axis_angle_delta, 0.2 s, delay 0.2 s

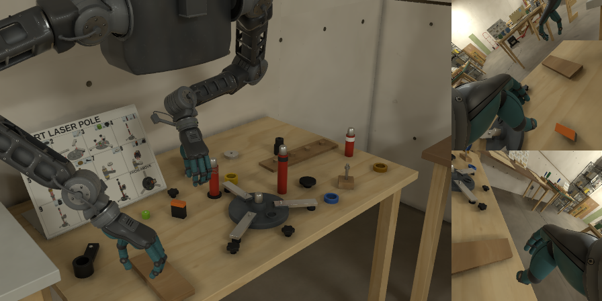R 299 -308 122, 0 0 -100, 75 67 0, 48, tips 15 15 124, 21 78 126, 4 78 125, -12 79 121. L 76 -7 147, 1 0 -100, -97 23 -1, 42, tips 15 -18 125, 21 -76 126, 4 -75 125, -13 -76 122. Base. Camera 1099 -698 805, -71 56 -42, 63 78 -2

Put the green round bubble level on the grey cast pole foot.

right position: 0.0 0.0 0.0; gripper: 4.8; thumb: 0.0 0.0 0.0; index: 0.0 0.0 0.0; ring: 0.0 -0.1 0.0
left position: -2.6 -2.6 -0.5; rotation: 0.00 0.02 -1.00 17.0; thumb: 0.0 0.0 0.0; index: 0.0 0.1 0.0; middle: 0.0 0.0 0.0; ring: 0.0 0.0 0.0
